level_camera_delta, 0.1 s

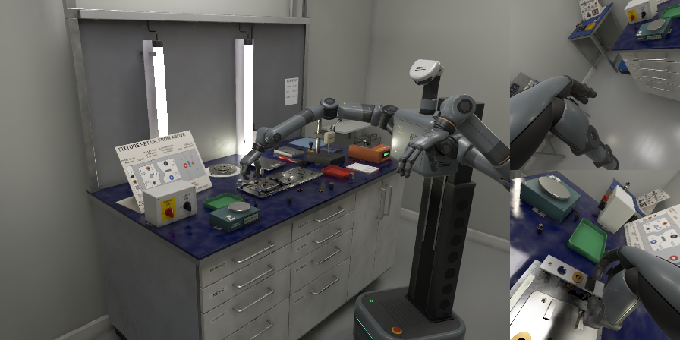R -18 664 1857, 2 100 -2, -80 0 -60, 16, tips 17 24 107, 26 69 109, 6 44 75, -13 40 67. L 511 407 1232, 0 100 0, 97 0 25, 96, tips 17 13 122, 29 -106 123, 6 -107 125, -18 -107 121. Base. Camera 733, 0 32 95, 100 0 0

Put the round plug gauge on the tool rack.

R511495548500504500501t499499500i500500500m500500499r500500500 L500499501500500500500 B500500500
